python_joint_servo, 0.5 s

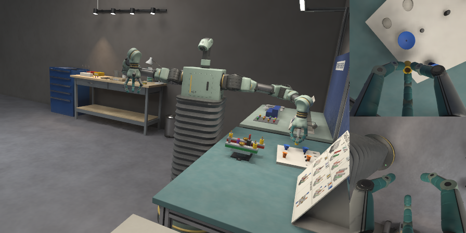R joints 118 87 -89 128 -128 145 -104, 283 -420 270, 0 0 -100, 1 -100 0, 63, tips 0 -39 147, 34 20 147, -34 20 147. L joints 102 122 -106 103 -130 104 -56, 134 654 69, -1 1 -100, 99 -10 -1, 14, tips 0 15 145, 14 -7 145, -13 -7 145. Torso joints 399. Base. Camera 1818 453 513, -92 -33 -23, -36 93 7
right.servo_j([2.052, 1.525, -1.548, 2.240, -2.235, 2.533, -1.810])
right.gripper.move(0.063)
right.move_thumb(0.000, -0.039, 0.147)
right.move_index(0.034, 0.020, 0.147)
right.move_middle(-0.034, 0.020, 0.147)
left.servo_j([1.780, 2.124, -1.852, 1.806, -2.277, 1.813, -0.970])
left.gripper.move(0.014)
left.move_thumb(0.000, 0.015, 0.145)
left.move_index(0.014, -0.007, 0.145)
left.move_middle(-0.013, -0.007, 0.145)
torso.move(0.399)
base.move(0.000, 0.000, 0.000)

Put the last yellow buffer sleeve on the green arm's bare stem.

right.servo_j([2.053, 1.524, -1.547, 2.239, -2.236, 2.537, -1.812])
right.gripper.move(0.062)
right.move_thumb(0.000, -0.040, 0.147)
right.move_middle(-0.034, 0.019, 0.147)
left.servo_j([1.717, 1.998, -1.598, 2.029, -2.300, 2.100, -0.792])
left.gripper.move(0.000)
left.move_thumb(0.000, 0.003, 0.139)
left.move_index(-0.004, 0.002, 0.134)
left.move_middle(0.002, 0.001, 0.136)
